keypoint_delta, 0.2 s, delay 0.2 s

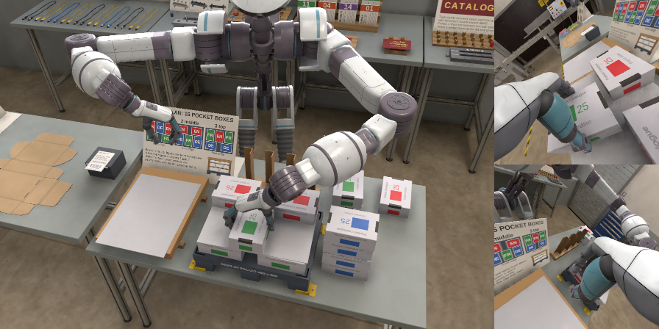R -336 948 1195, 0 100 0, 100 0 10, 31, tips 21 32 153, 30 83 155, 6 84 154. L -37 1106 931, 0 100 0, 98 0 -20, 106, tips 21 6 154, 30 -120 154, 6 -122 155. Base. Camera 2035, -3 67 74, 100 5 0

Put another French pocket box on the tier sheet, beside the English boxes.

R500500501505499500496499499t500500500i500501500m500500500 L508503506484501501513500495t501464502i499524502m500513501 B500500500
